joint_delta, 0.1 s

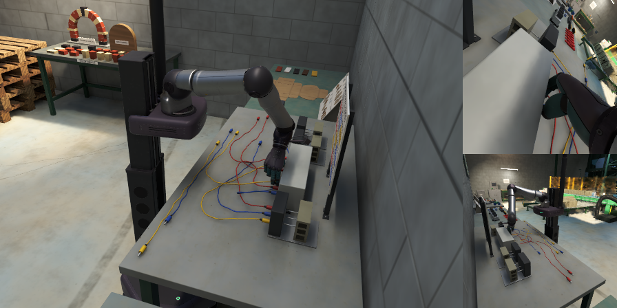R joints 25 76 46 97 94 -82 -12, 476 -40 54, -1 0 -100, -23 -97 0, 7, tips 12 36 125, 24 59 126, 7 56 126, -10 43 56, -22 42 51. Torso joints 865. Base. Camera 401 -1214 855, -9 86 -51, 99 13 5

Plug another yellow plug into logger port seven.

R497499502489497500494493t505522491i498488495m499490495r500500500l500500500
